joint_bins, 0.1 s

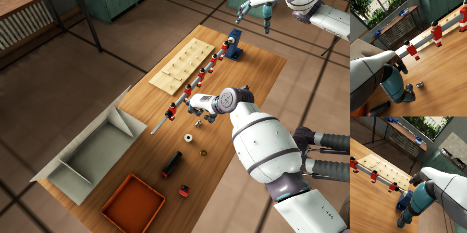R joints 112 33 -48 120 56 -115 63, 689 -76 1064, 0 0 -100, 100 0 0, 119, tips 21 -14 152, 30 130 154, 6 130 155. L joints -21 98 57 122 68 -60 47, 672 407 899, 1 0 -100, -100 -1 -1, 21, tips 24 -28 134, 25 -87 135, 9 -53 89. Torso joints 290. Camera 502 851 1619, 30 -45 -84, -82 -57 1

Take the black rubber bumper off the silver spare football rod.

128 128 128 128 128 128 128 255 128 128 128 128 128 128 128 128 128 134 128 130 121 137 124 118 47 128 127 127 128 128 128 128 128 128 128
